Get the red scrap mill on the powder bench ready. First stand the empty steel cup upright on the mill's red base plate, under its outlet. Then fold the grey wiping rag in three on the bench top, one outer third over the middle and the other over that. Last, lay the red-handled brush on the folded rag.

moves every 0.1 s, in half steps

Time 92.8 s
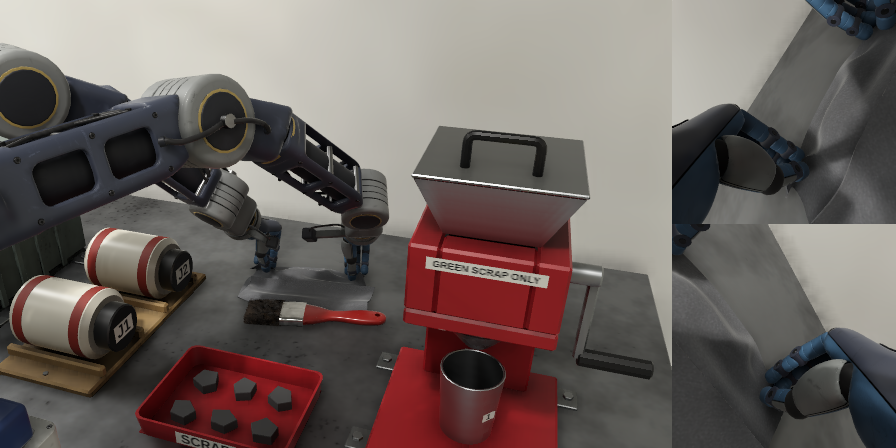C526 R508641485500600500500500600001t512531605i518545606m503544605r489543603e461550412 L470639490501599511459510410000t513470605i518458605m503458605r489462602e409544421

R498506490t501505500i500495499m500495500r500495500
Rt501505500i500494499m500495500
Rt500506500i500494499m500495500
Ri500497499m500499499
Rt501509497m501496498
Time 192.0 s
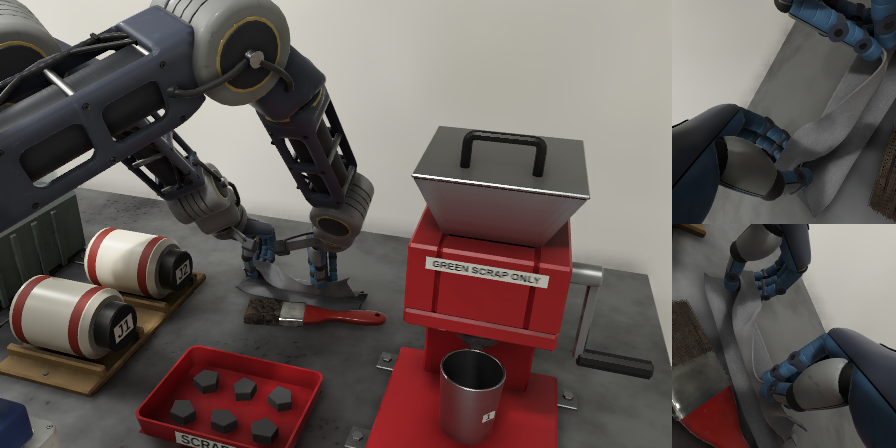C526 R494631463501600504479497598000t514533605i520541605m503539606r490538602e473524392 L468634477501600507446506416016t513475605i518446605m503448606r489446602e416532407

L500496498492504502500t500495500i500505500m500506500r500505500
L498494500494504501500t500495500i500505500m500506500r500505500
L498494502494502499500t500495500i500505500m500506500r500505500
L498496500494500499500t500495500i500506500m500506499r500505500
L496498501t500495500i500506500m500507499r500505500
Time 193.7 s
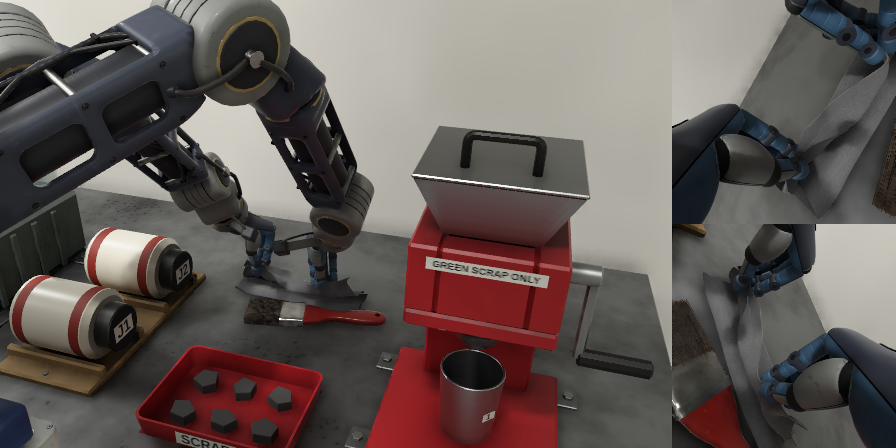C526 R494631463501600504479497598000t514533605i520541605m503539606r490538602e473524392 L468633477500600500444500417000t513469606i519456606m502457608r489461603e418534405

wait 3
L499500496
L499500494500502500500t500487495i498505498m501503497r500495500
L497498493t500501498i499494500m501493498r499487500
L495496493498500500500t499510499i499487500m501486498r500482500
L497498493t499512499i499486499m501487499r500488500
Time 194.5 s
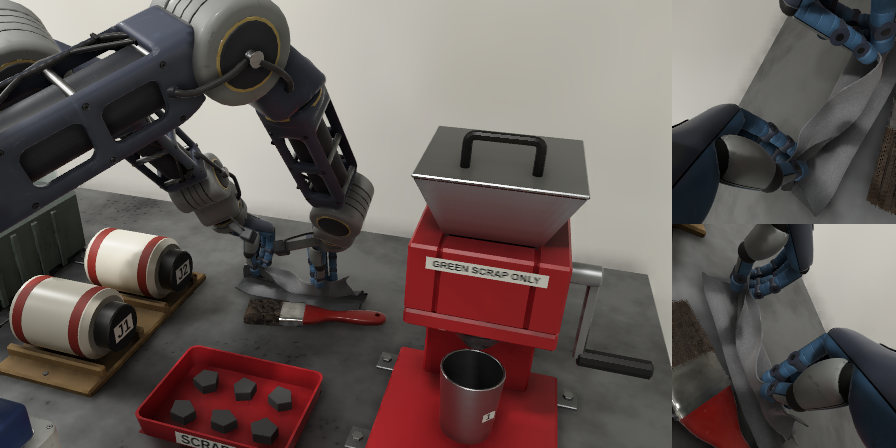C526 R494631463501600504479497598000t514533605i520541605m503539606r490538602e473524392 L468634476500600499443500418006t513470605i518451606m503451606r489450602e418533405

L498498492498500500500m501490499r501493500
L499496494498500500500t500505500r501495500
L497496494498500500500i500499500m500498500
L497496494498500500500
L499496496498500500500
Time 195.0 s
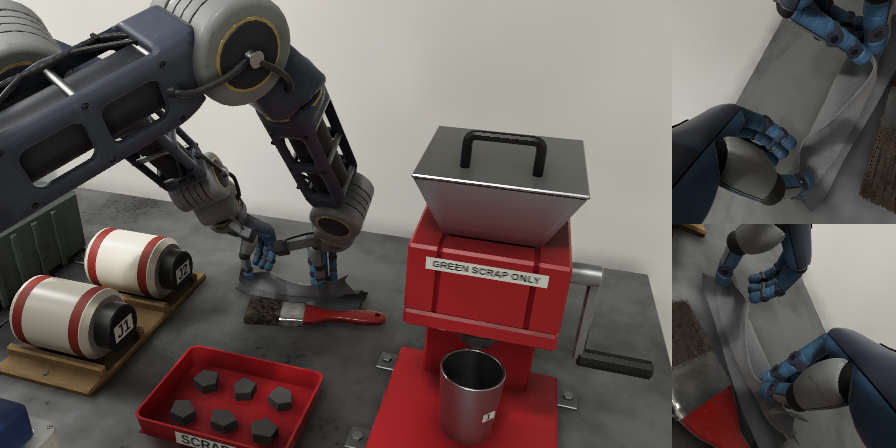C526 R494631463501600504479497598000t514533605i520541605m503539606r490538602e473524392 L468634475500600498443498418027t512480605i517441605m504441605r490441602e418533404

L499498496
hold
hold
hold
L499500494500498500500t500494500i500505500m500505500r500506500
L500502490500496500500
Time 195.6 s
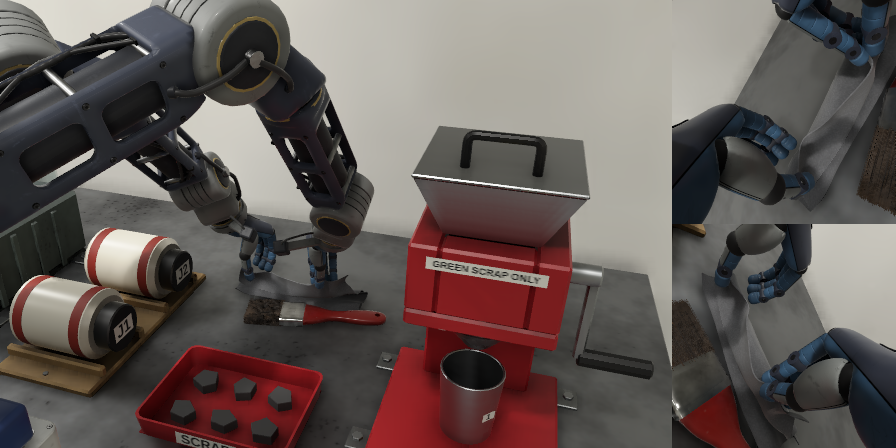C526 R494631463501600504479497598000t514533605i520541605m503539606r490538602e473524392 L468634474499600497444497418025t512480605i518443605m504442605r490442603e419533403

L502506487500496500500t500494500i500505500m500505500r500506500
L502506487502496500500t500495500i500505500m500505500r500506500
L500504492t500495500i500505500m500505500r500506500
L499502494502498500500t500495500i500505500m500505500r500506500
Lt500495500i500505500m500505500r500506499
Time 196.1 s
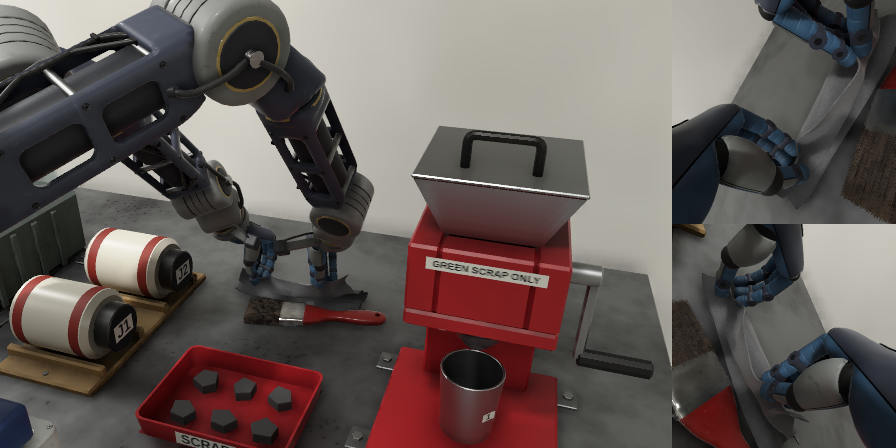C526 R494631463501600504479497598000t514533605i520541605m503539606r490538602e473524392 L469635472499600498446498416008t512471605i517451605m504450605r490452603e421534400

L500500498t500495500i500505500m500505500r500506499
Lt500495500i500506500m500505500r500505500
Lt500494500i500506500m500506500r500505500
Lt500493499i500507498m500506499r500505500
Lt500492499i500507498m500507499
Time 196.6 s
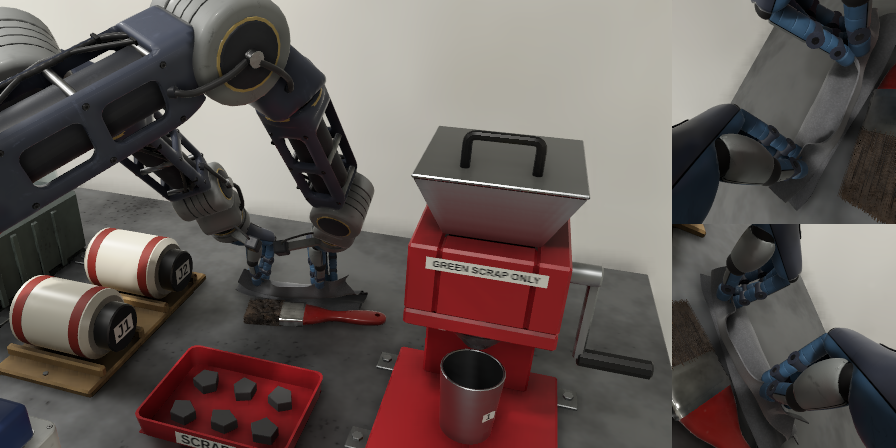C526 R494631463501600504479497598000t514533605i520541605m503539606r490538602e473524392 L469636472499600498446498416000t513467606i518455606m503456607r490460602e421535400

L498498500t501490497i499506498m500503498
Lt501484495i499509497m500505497
Lt502477492i498514495m501508496
hold
hold
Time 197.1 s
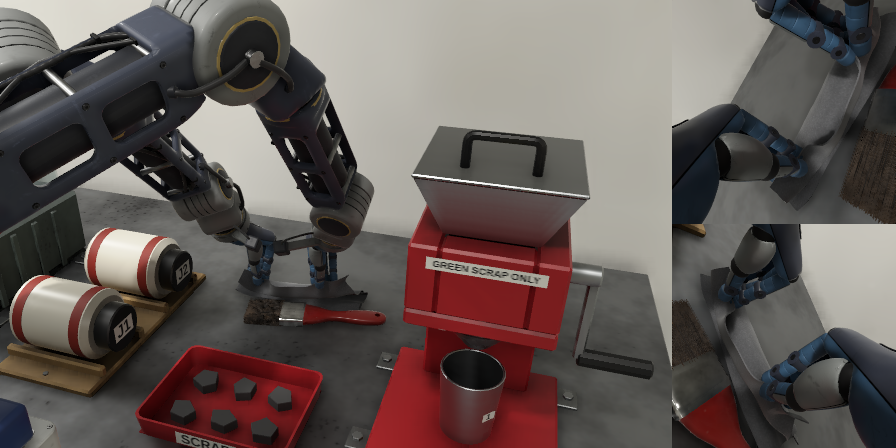C526 R494631463501600504479497598000t514533605i520541605m503539606r490538602e473524392 L469636472499600498446498416000t513466606i518456606m503457607r490462602e421535400

hold
hold
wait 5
R501494504 L496490503502500498500
R502490508 L495482505
R500488510 L493478507502500500500
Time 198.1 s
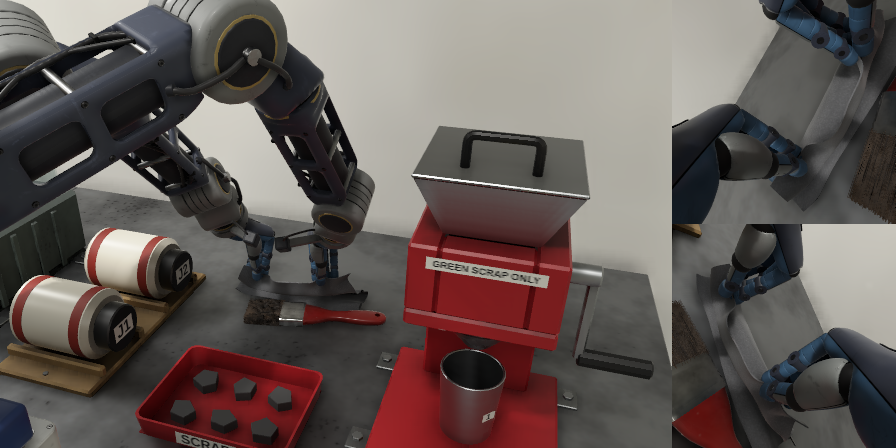C526 R494630464500600504479497598000t514533605i520541605m503539606r490538602e472524393 L468634473500600499446499416000t513466606i517455606m503457607r490462602e420533402

R500488510 L496480509
R501488516 L497480515502500500500
R504488520 L497482519
R502488520500498500500 L497482519
R502488520 L499482518
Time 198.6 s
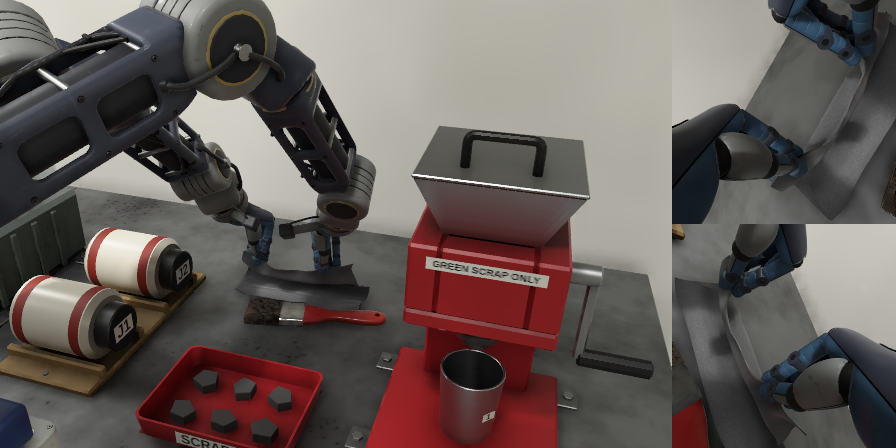C526 R495627469500600504478497598000t514533605i520541605m503539606r490538602e470524396 L468629478500600500446500416000t513466606i517455606m503457607r490462602e420533401

R502492522500500500500 L500486520
R502494522 L500490522
R502496522 L500492522
R502496520 L502492520
R500496512
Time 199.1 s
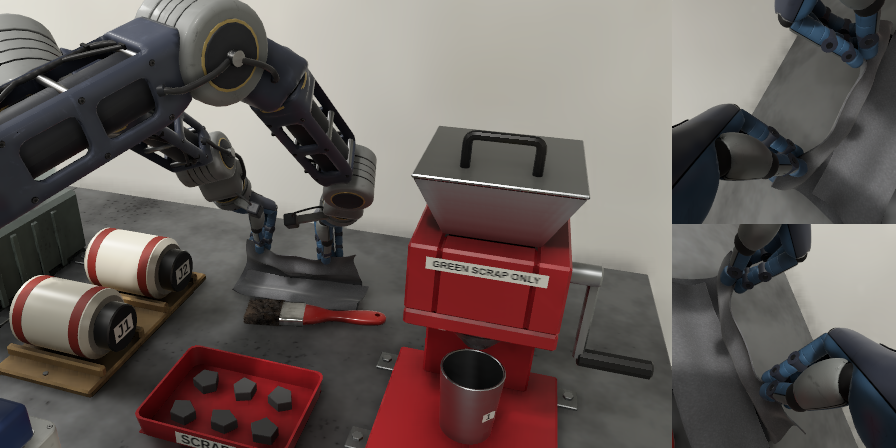C526 R496627475500600503478497598000t514533605i520541605m503539606r490538602e467527401 L469627484500600500446500416000t513466606i517455606m503457607r490462602e420537402

hold
L498496500
hold
L498498498
hold
R498502488502500500500 L497500486502500500500
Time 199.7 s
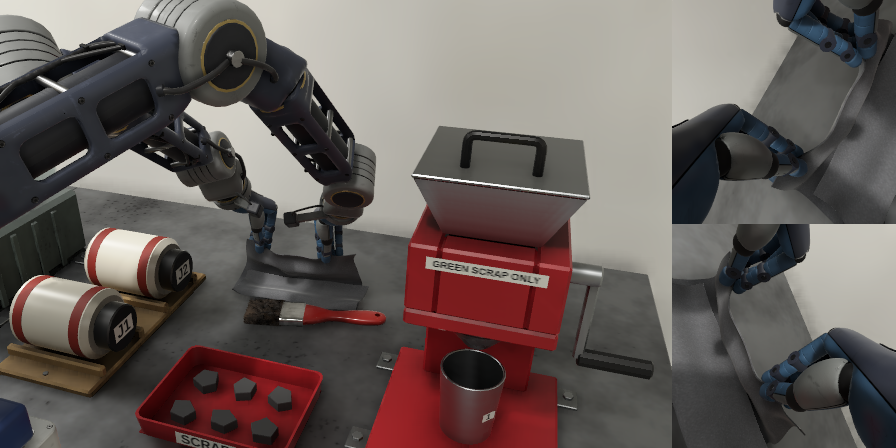C526 R496627476500600503478497598000t514533605i520541605m503539606r490538602e467527401 L469627484500600500446500416000t513466606i517455606m503457607r490462602e420537402

R497506474504500499500 L494502469504500499500
R495512462506500499500 L492510457506500499500
R494520458508500498500e540500456 L489518455508500498500
R496520466508500498500e539508458 L489522463508500500500
R496516478506500499500e529512470 L493516475506500501500
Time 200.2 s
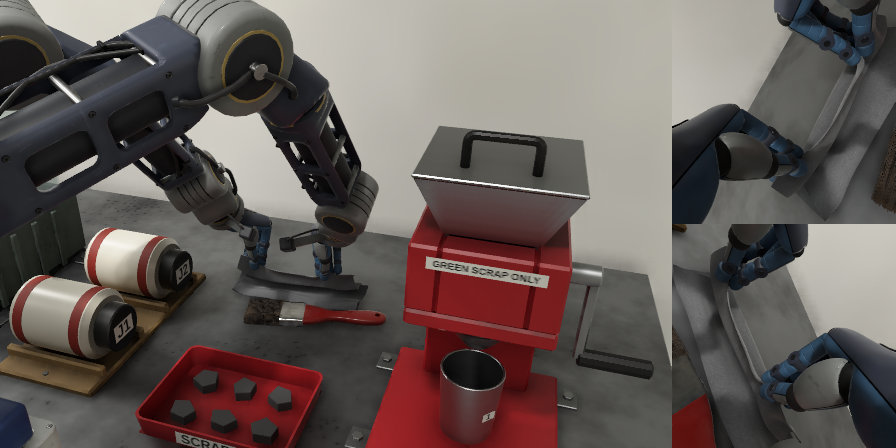C526 R496631467501600509478491597000t514533605i520540605m503539606r490538602e474526392 L467631475501600506446505416000t513466606i517455606m503457607r490462602e415528406

R497514484504500499500 L496516480506500499500
R499512482504500499500 L497512484508500498500
R497510486504500501500 L498510488506500499500
R498508490504500501500 L498510490504500499500
R497508493 L497510493504500499500
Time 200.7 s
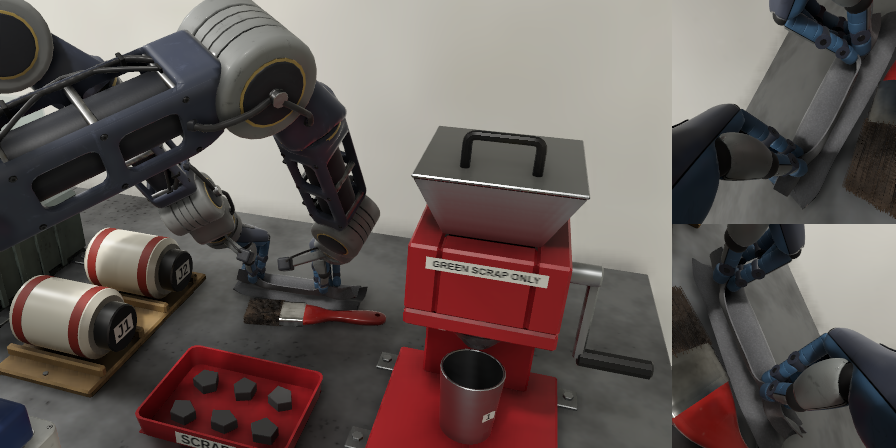C526 R495634464501599513478488597000t514533605i520540605m503539606r490538602e480529386 L467634472501599511446510416000t513466606i517455606m503457607r490462602e411528412

R497508494502500500500 L497508494504500499500
L497504496504500497500
R499500496
hold
hold
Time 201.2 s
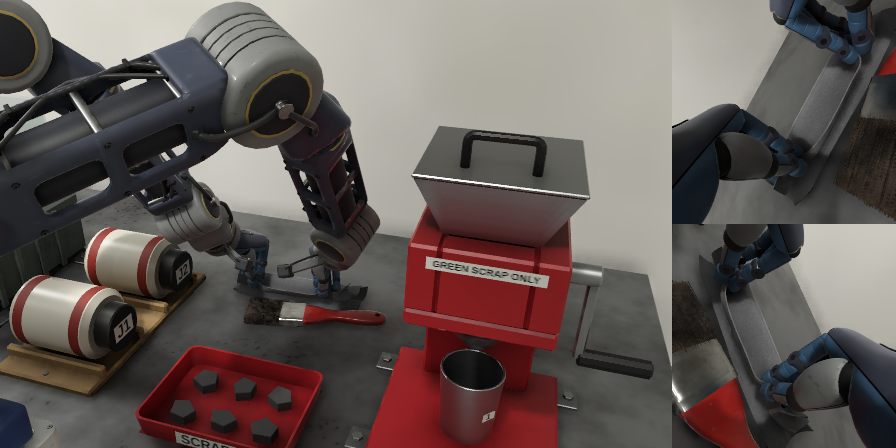C526 R495636463501599514478487597000t514533605i520540605m503539606r490538602e481531385 L467636471502599514446513417000t513466606i517455606m503457607r490462602e410529414

R498498500498500498500 L497498496500500502500
R500498498494500499500t500514495i498495498m501498498r499503500 Lt501483494i500510496m500504497r499497501
R505498495492500500500t499501498i499504500m500509500r499511501 L497496494t500497498i500499499m500494499r499489501
R509496494490500502500t499490499i499514501m500516499r500518500 L497496493t500510499i500489500m500487499r499480502
R515496491490500502500t499487499i500517500m500517499r500514500 L494496491t499515499i499487500m500484500r500486500
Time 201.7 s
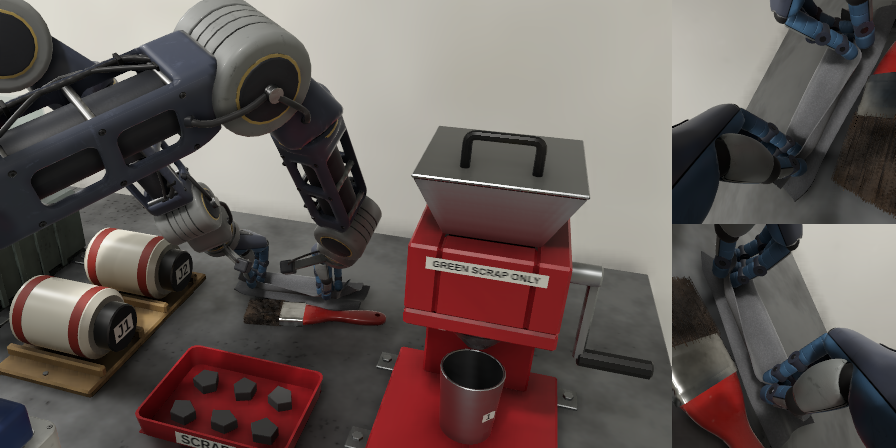C526 R496636463501600508478493597002t513531604i519545606m503547606r489548603e477529390 L466636470501599514446513417002t513466605i518452606m503452606r489452603e410528413

R518496488492500500500t500487500i499516500r501507499 L494496489t500515499i499487499m500489499r501493499
R522498486494500499500t500493500i499509499r500506500 L491496485t500508499i500494499r501495498
R523498483494500501500t500498500i499503499r500504500 L489496486i500499499
R521498482494500501500 L487496486
R519496482 L487496484r500499500
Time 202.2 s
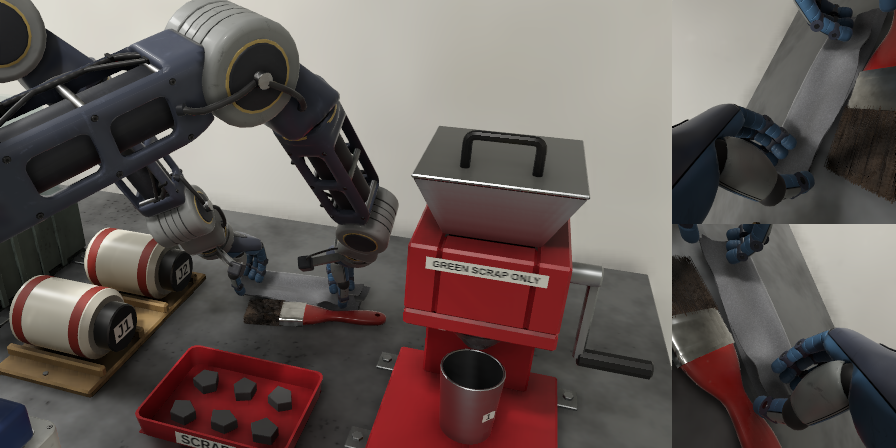C526 R503636459500600501478499598027t513520604i518559605m503559605r489559602e475529393 L464636467501599514446513417026t513480604i518441605m503441605r490441602e409526414

R514494479498500500500 L487492484500498500500
R510490476 L483486487500496500500m500501500
R498478480500502500500 L480476490500494498500
R487464486500504500500 L475462497500492498500
R474444491500508500500e484444483 L467446500500490498500e484452483
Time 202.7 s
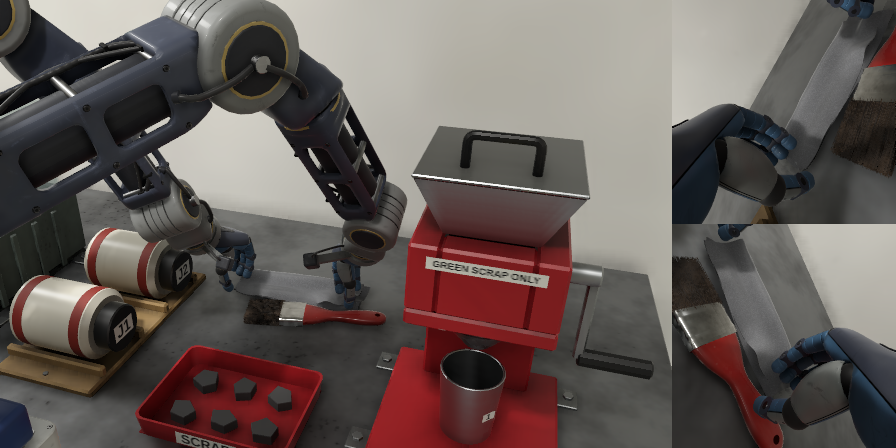C526 R504633454500600500479500598027t512520604i518559605m503559605r489559602e475524390 L460632464502599514449513415026t513480604i518442605m503442605r490441602e406519413

R468432494500508500500e476434482 L464440503500488498500e483446477
R479452496 L476458501500492500500e489466486
R491482498500502500500
hold
hold
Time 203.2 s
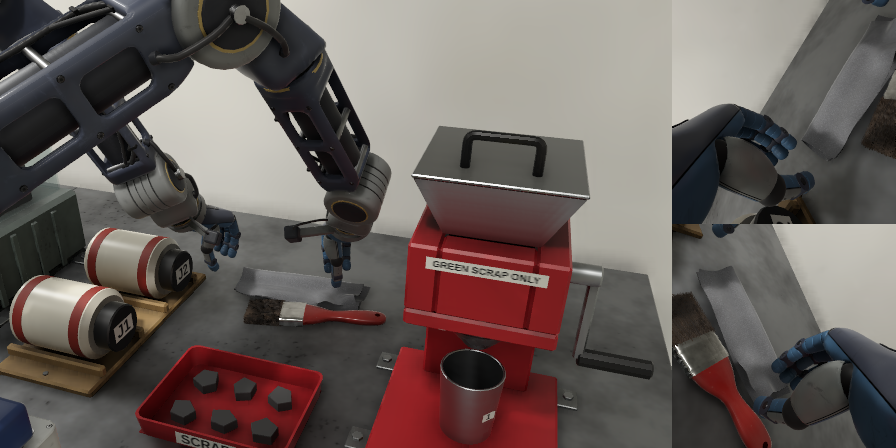C526 R500622453500600500484500599027t512520604i518559605m503559605r489559602e472515387 L455622465501599514455513412026t513480604i518442605m503442605r490441602e403512410

R493498497t500494500i500506500m500507500r500507500 L473468499498494498500
R489500498500502500500t500482500i500518500m500515500r500517500 L449438498496488499500
R482502499502506502500m500515500 L440430495494484499500
R475504499502508502500i500511500m500511500r500511499 L440440493494484499500
R471504497502510502500 L440442493494484499500e467448468
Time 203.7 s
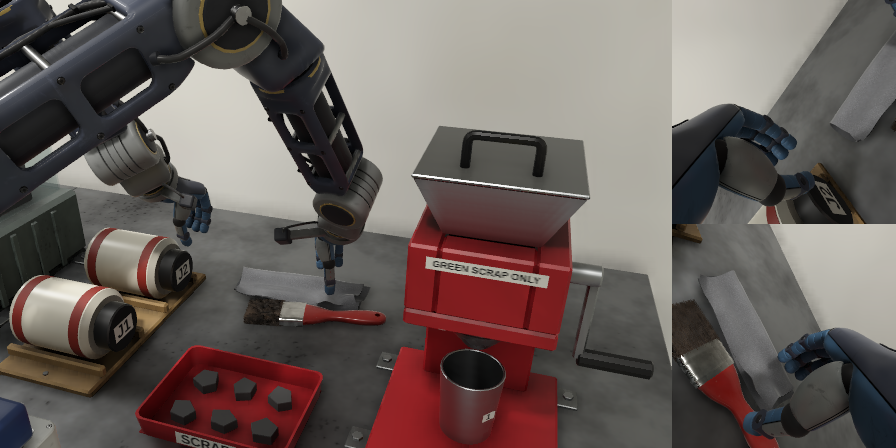C526 R496623453499600501488499599059t512503605i518576605m503574605r489575602e472514386 L443609464501599510465510407026t513480604i518442605m503442605r490441602e395499406

R467504498502512502500 L442442493494484499500e470450461
R469504498502512500500m500501500 L448450492494486499500e473458464
R471504497500512500500 L451458489494488499500
R473504497500514500500e513502481 L453464489494488501500
R473506495498514498500 L455464488494488501500
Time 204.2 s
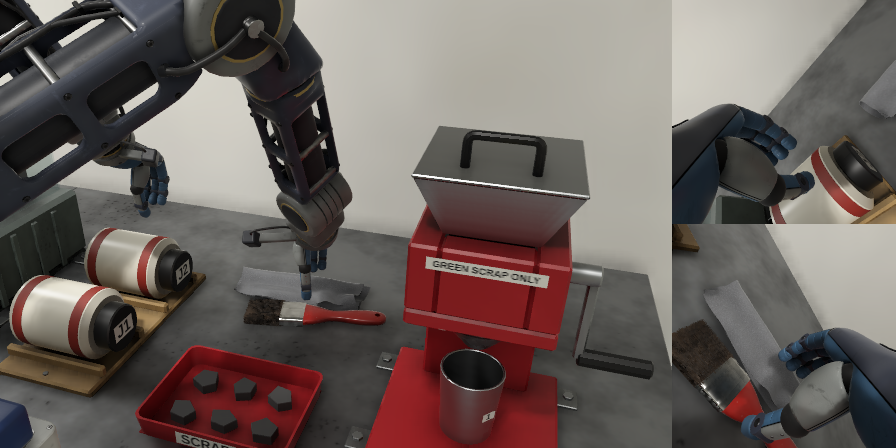C526 R489625453499600502500498600062t512502604i518577605m503576605r489577602e475514380 L429597462501600505477505403026t513480604i518442605m503442605r490441602e387488397

R472516493496512499500 L457464486494488501500
R475526497498510498500 L455464488494488501500
R482536499 L461470489496490501500
R487542498500504498500 L472478491498494500500
R491540498 L485488495
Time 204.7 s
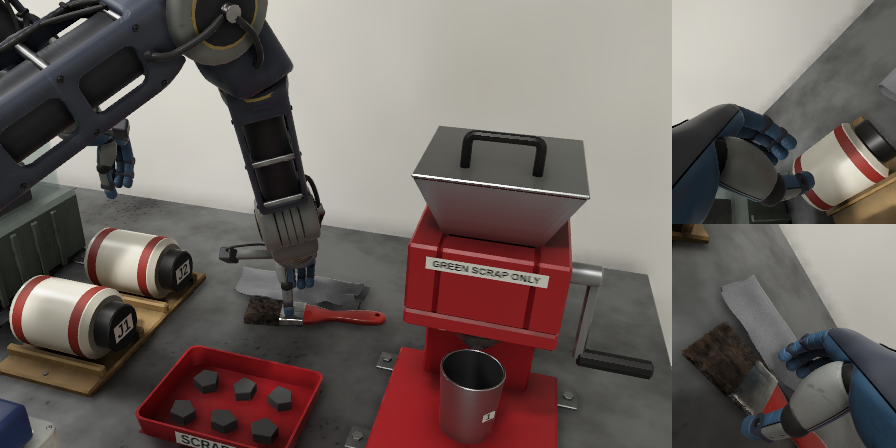C526 R483632452500600500507500600062t512502604i518577605m503576605r489577602e468515392 L420589459500600501486501401026t513480604i518442605m503442605r490441602e379481392

R494532499
R496522499
R498510498
hold
R500498498
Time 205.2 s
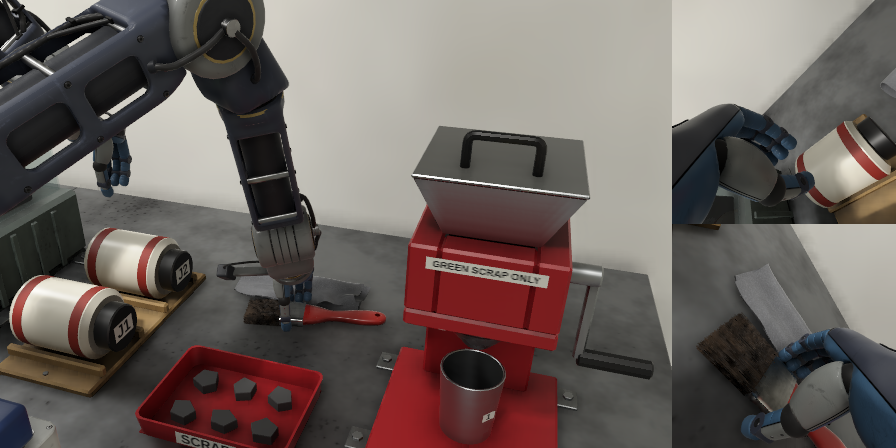C526 R482639452501600500507500600062t512502604i518577605m503576605r489577602e467519395 L419588459500600500486500401026t513480604i518442605m503442605r490441602e378481392

hold
hold
R498500498500500502500t500506500i500494500m500495500r500494500
R497504496
R499504494i500494500m500495500r500494500
R497502493t500505500i500494500m500495500r500495500
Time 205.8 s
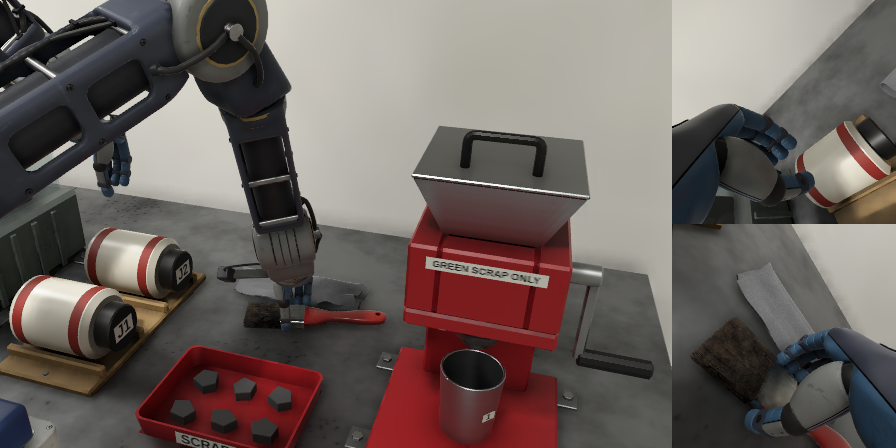C526 R482640452500600500508500600051t513507604i518570605m503571605r489571602e468520395 L419588459500600500486500401026t513480604i518442605m503442605r490441602e378481392

R498502492t500505500i500495500m500495500r500495500
R499500494t500500501i500495500m500495500r500500501
Rt500505500i500498500m500499500r500499500
R497500496t501518498i500492499m500497499r501498500
Rt502530494i500487498m500494499r501496499
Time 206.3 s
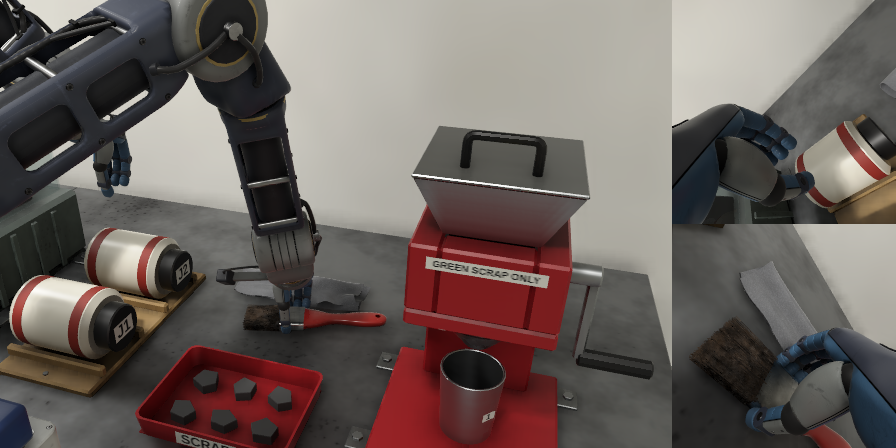C526 R482640451500600500508500600047t513509605i518567605m503569605r489570602e468520395 L419588459500600500486500401026t513480604i518442605m503442605r490441602e378481392

R498498498t502532492i500484497m500492498r500495500
R498490498t502532492i499482497m500490498
R498478500
R497462505500502500500
R494454513m501490498r501495499
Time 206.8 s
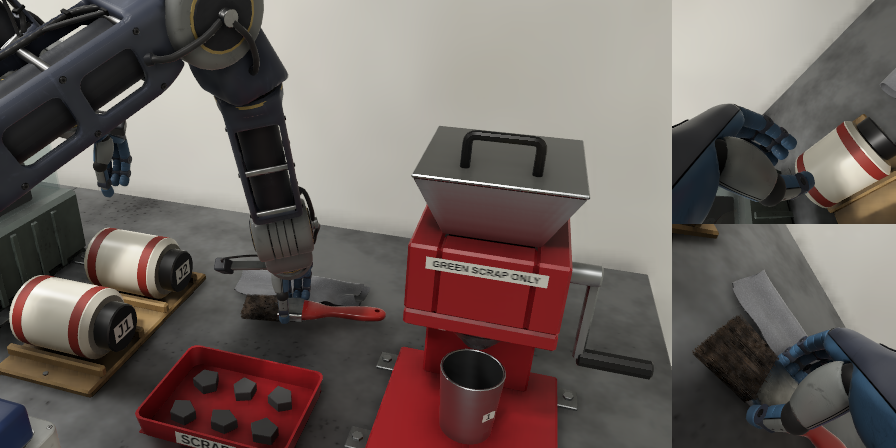C526 R482635452500600500508500600045t513510605i517568605m503569605r489569602e467516394 L419588459500600500486500401026t513480604i518442605m503442605r490441602e378481392

R492454530500506500500
R488464545500510500500
R482480556500510500500
R479494561500510500500
R481504559500510500500
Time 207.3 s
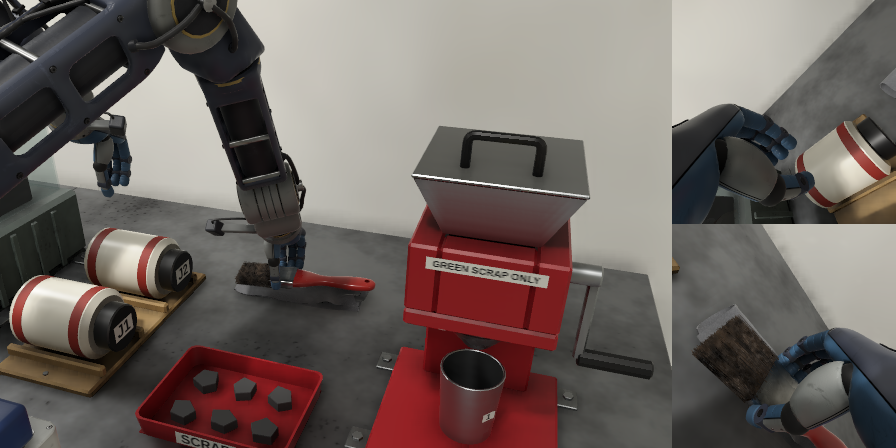C526 R478629466499600500517500599045t514510605i517568605m503568605r489569602e461514398 L419588459500600500486500401026t513480604i518442605m503442605r490441602e378481392

R483510550500508500500
R488512533500506498500t500531492
R494510520
R496504509
hold
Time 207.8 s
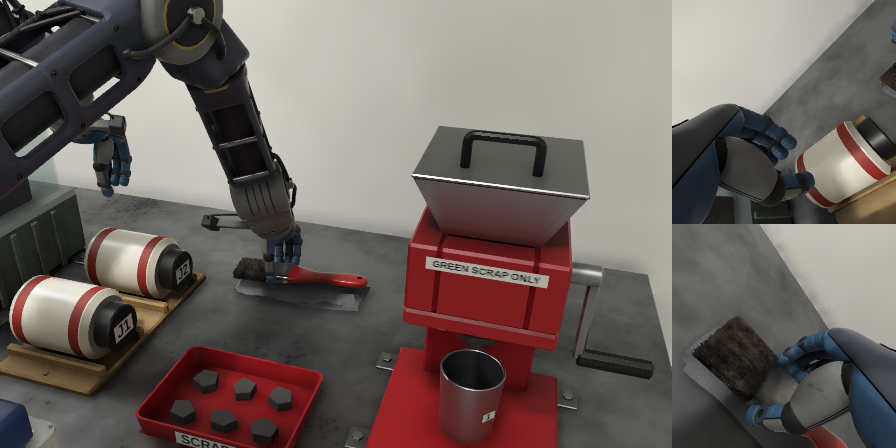C526 R476632473500600499520501598045t513510605i517568605m503568605r489569602e456518405 L419588459500600500486500401026t513480604i518442605m503442605r490441602e378481392

hold
hold
R500508498502502500500
R500518500
R500520500
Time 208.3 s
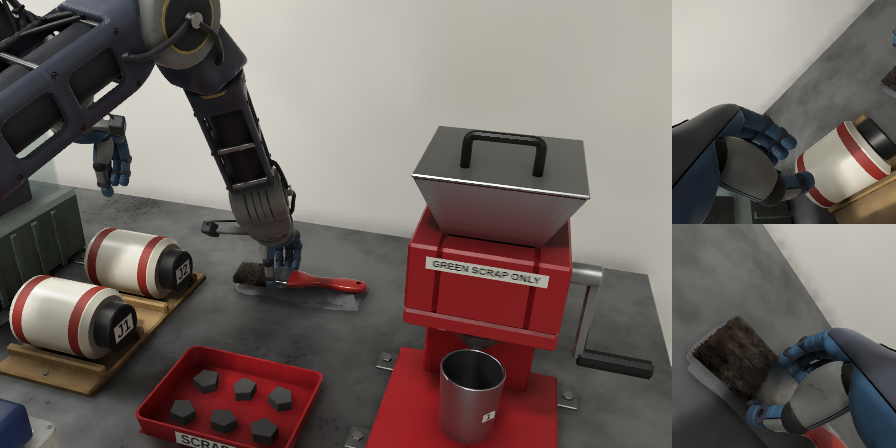C526 R476635473500600500521500598045t513510605i517568605m503568605r489569602e455520407 L419588459500600500486500401026t513480604i518442605m503442605r490441602e378481392

R500516500
R500514500t499531492
R500510498
hold
R498502498
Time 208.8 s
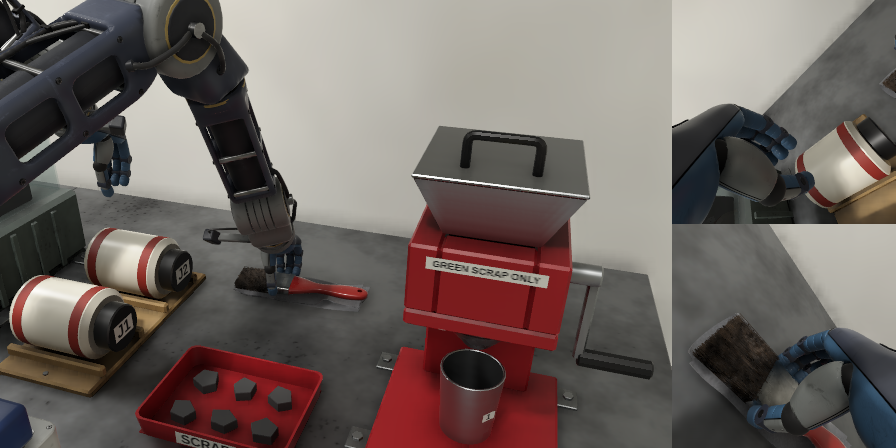C526 R476638473500600500521500598045t513510605i517567605m503569605r489569602e455523408 L419588459500600500486500401026t513480604i518442605m503442605r490441602e378481392

hold
hold
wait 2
R499498496t500516498i500491499m500495499r500497500
R499500496t501500500i500499500m500499500r500499500
Rt500498500i500502500m500502500r500502500
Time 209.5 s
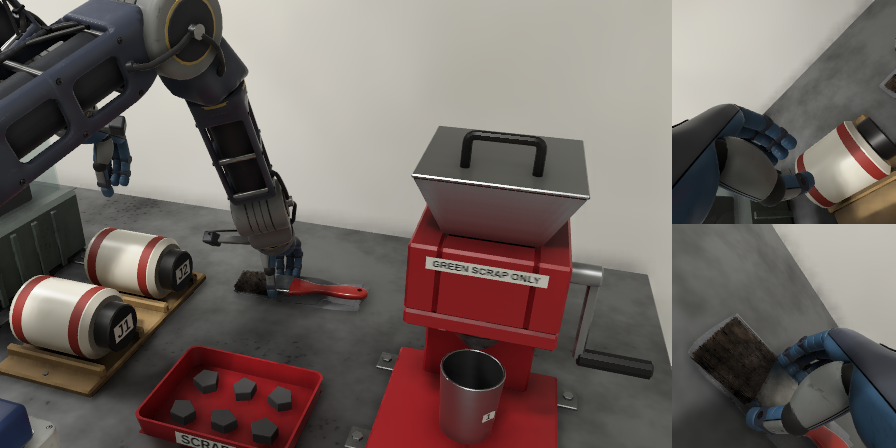C526 R476639473500600500521500598048t513508605i517568605m503569605r489569602e455523408 L419588459500600500486500401026t513480604i518442605m503442605r490441602e378481392

Rt500497500i500505500m500505500r500505500
R498496498t500493499i500508500m500509500r500509500
R498492498t500494500m500506500r500505500
R498476498t500498500i500502500m500501500r500501500
R500458498
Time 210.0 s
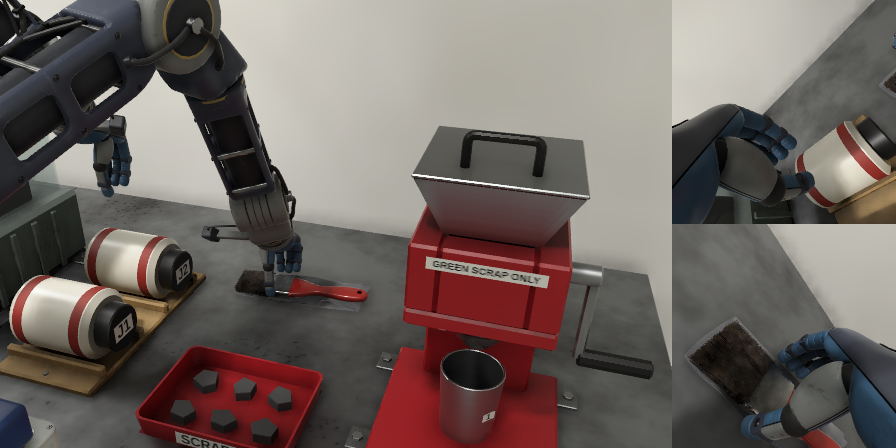C526 R476637473500600500521500598062t513502604i517575605m503576605r489576602e455521407 L419588459500600500486500401026t513480604i518442605m503442605r490441602e378481392

R501434494498498500500t500502500
R500416490496498501500
R499414484494500499500t500501500
R495422483
R493426483496498501500
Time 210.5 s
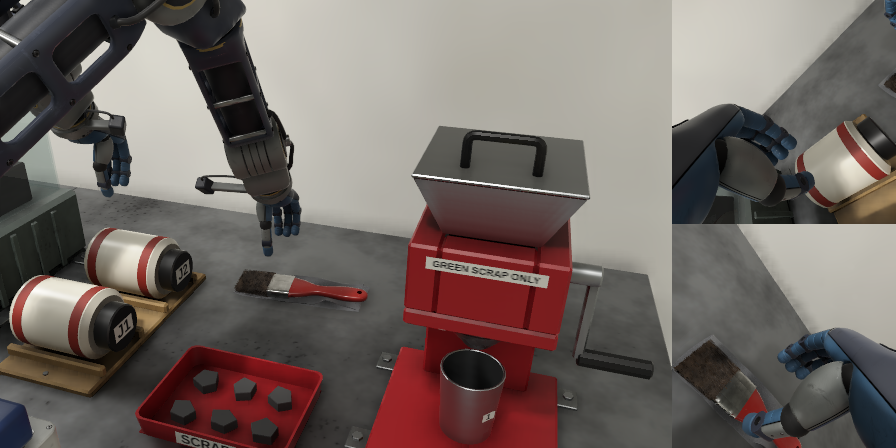C526 R476615470500600497520503598058t513503604i517575605m503575605r489575602e457507396 L419588459500600500486500401026t513480604i518442605m503442605r490441602e378481392

R494426481494500501500
R494426481 L500498498500498500500
R493428483496500501500
R497442482 L498498498500500500500
R501460484
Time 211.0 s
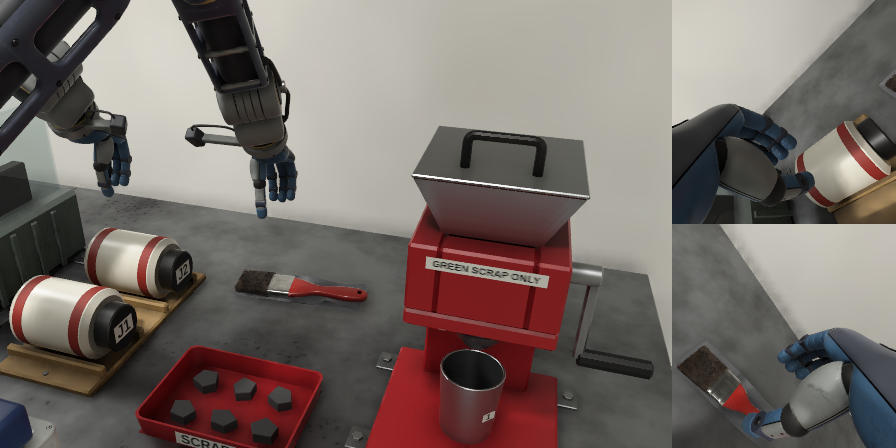C526 R475597465500600493520507598058t513504604i517575605m503575605r489575602e459497382 L419588459500600500487500401026t513480604i518442605m503442605r490441602e378481392

R500478488
hold
hold
hold
hold
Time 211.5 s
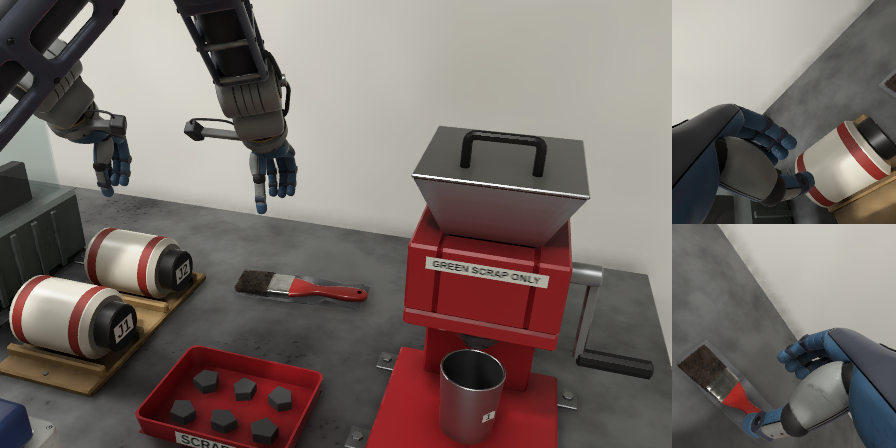C526 R475596464500600493520507598058t513504604i517575605m503575605r489575602e460496380 L419588459500600500487500401026t513480604i518442605m503442605r490441602e378481392

hold
hold
hold
hold
hold
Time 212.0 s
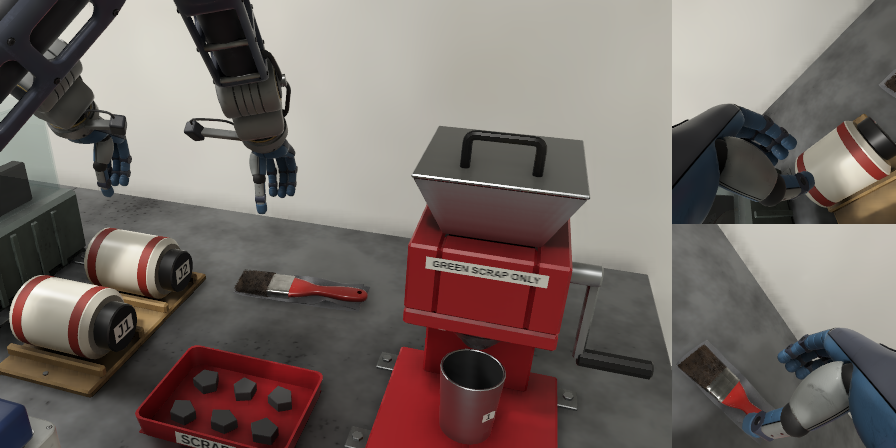C526 R475596464500600493520507598058t513504604i517575605m503575605r489575602e460496380 L419588459500600500487500401026t513480604i518442605m503442605r490441602e378481392

done
